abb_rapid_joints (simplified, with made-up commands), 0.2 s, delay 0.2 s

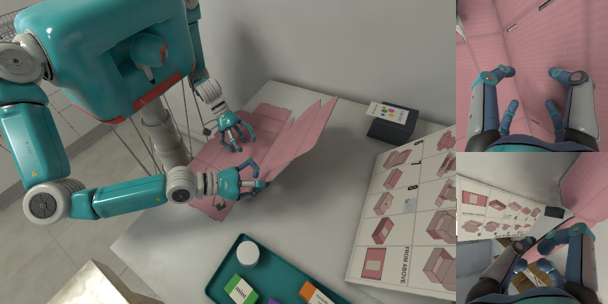R joints 34 34 -46 92 36 -17 -44, 577 -82 117, 70 67 -27, -46 70 54, 5, tips 0 0 123, 19 0 91, 0 19 91, -19 0 91. L joints 2 -4 -37 114 -19 -80 67, 404 57 34, 64 -13 -76, -66 -59 -46, 72, tips 0 42 123, 43 0 123, 0 -43 123, -43 0 123. Torso joints 502. Base. Camera 720 -349 605, -45 47 -76, 80 59 -11
T_ROB_R: MoveAbsJ [33.7,34.1,-45.8,91.6,35.7,-16.6,-43.7], v10, fine, tool0;
T_ROB_R: g_MoveTo 5.2;
T_ROB_R: Set_thumb [0.0,0.4,123.2];
T_ROB_R: Set_index [19.1,0.0,91.1];
T_ROB_R: Set_middle [0.0,19.0,91.1];
T_ROB_R: Set_ring [-19.2,0.0,90.9];
T_ROB_L: MoveAbsJ [1.6,-4.0,-36.7,114.3,-18.9,-80.0,67.4], v10, fine, tool0;
T_ROB_L: g_MoveTo 72.4;
T_ROB_L: Set_thumb [0.0,42.5,123.1];
T_ROB_L: Set_index [42.8,0.0,123.3];
T_ROB_L: Set_middle [0.0,-43.3,123.2];
T_ROB_L: Set_ring [-42.9,0.0,123.3];
Set_torso [501.7];
Set_base [0.0,0.0,0.0];

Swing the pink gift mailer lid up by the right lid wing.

T_ROB_R: MoveAbsJ [34.0,35.2,-46.5,91.3,36.8,-15.5,-43.6], v30, fine, tool0;
T_ROB_R: g_MoveTo 5.8;
T_ROB_R: Set_thumb [0.0,0.0,122.9];
T_ROB_R: Set_index [19.5,0.0,91.5];
T_ROB_R: Set_middle [0.0,19.1,91.0];
T_ROB_R: Set_ring [-19.5,0.0,90.5];
T_ROB_L: MoveAbsJ [1.4,-3.7,-36.7,113.4,-18.9,-79.1,67.6], v30, fine, tool0;
T_ROB_L: g_MoveTo 77.7;
T_ROB_L: Set_thumb [0.0,47.6,123.8];
T_ROB_L: Set_index [42.7,0.0,123.3];
T_ROB_L: Set_middle [0.0,-42.8,123.3];
T_ROB_L: Set_ring [-46.2,0.0,123.9];
